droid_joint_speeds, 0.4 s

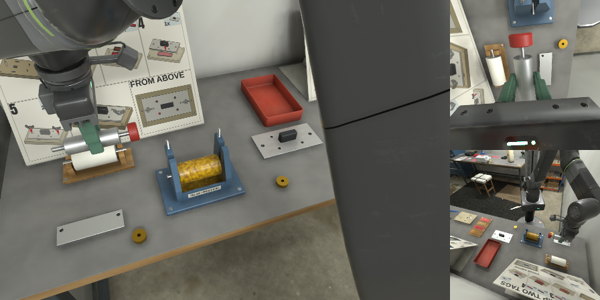R joints -16 42 69 0 69 -52, 632 99 163, -1 -1 -100, -93 37 0, 29. Torso joints 482. Base. Camera 210 187 535, 50 -47 -72, -66 -75 2

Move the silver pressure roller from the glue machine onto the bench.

[-0.10, 0.30, -0.08, 0.00, -0.22, 0.10, 1.00, 0.000, 0.000, 0.000, 0.000]
